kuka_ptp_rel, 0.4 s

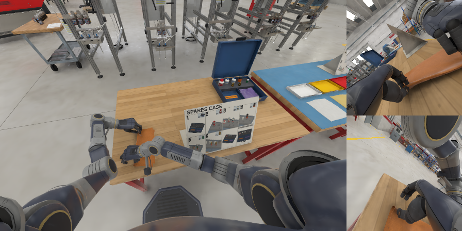R joints 3 24 -66 80 47 -43 -34, 334 197 23, 3 26 -97, 11 96 26, 30, tips 15 24 124, 23 69 125, 6 70 125, -10 40 66, -21 39 59. L joints 14 38 8 41 52 -100 -108, 517 164 26, 0 -40 -91, -3 91 -40, 0, tips 16 -43 122, 23 -56 125, 5 -54 124, -10 -43 56, -22 -42 51. Torso joints 635. Base. Head -8 52. Camera 108 -9 689, 61 -9 -79, -14 -99 0

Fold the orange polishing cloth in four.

R: PTP_REL {A1 -0.49, A2 0.45, A3 0.31, A4 0.23, A5 0.20, A6 -0.57, A7 0.88}
L: PTP_REL {A1 -0.03, A2 0.21, A3 -0.01, A4 -0.32, A5 -0.01, A6 0.12, A7 -0.05}
L: GRIP(0.5)
L: SET_thumb({thumb_x 0.0, thumb_y 3.4, thumb_z 0.5})
L: SET_index({index_x 0.5, index_y -1.8, index_z 0.6})
L: SET_middle({middle_x 0.1, middle_y -2.2, middle_z 0.7})
L: SET_ring({ring_x 0.1, ring_y 1.3, ring_z 2.2})
L: SET_little({little_x -0.4, little_y 1.0, little_z 1.0})
